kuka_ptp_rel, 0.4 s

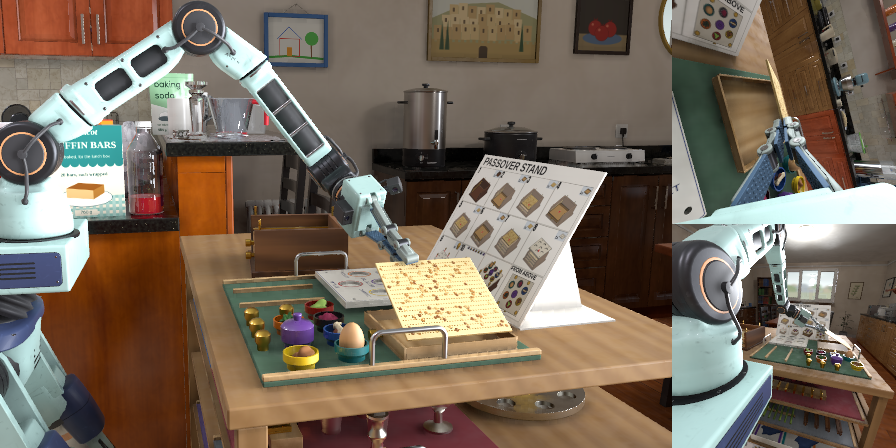R joints -2 49 1 93 -85 60 54, 646 -210 124, 29 -84 -45, 2 -47 88, 3. Torso joints 377. Base. Camera 277 -1269 376, 22 96 -17, 97 -23 1

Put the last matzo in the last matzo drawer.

PTP_REL {A1 -0.10, A2 0.56, A3 -0.13, A4 -0.25, A5 -0.11, A6 -0.09, A7 0.34}
GRIP(0.0)
